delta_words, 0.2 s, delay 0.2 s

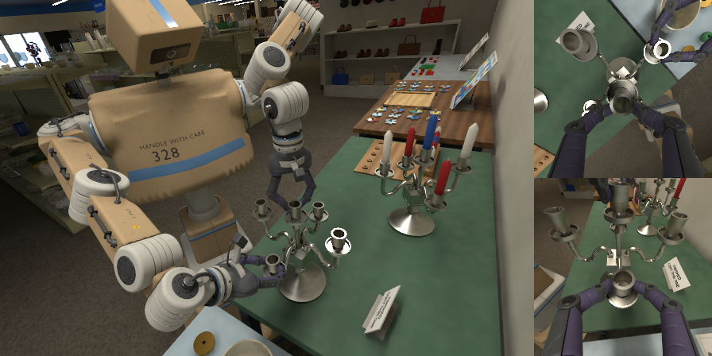R -46 457 374, 55 54 63, 76 0 -65, 24, tips 0 -21 146, 0 19 146. L 16 372 474, 0 100 1, -98 0 -21, 16, tips 0 16 144, 0 -16 145. Base. Camera 637, -6 53 85, 99 12 0

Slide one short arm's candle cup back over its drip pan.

R right 0 tipaway 0 close 15t500509498i500488497 L right 0 tipaway 0 close 15t500485494i500524488
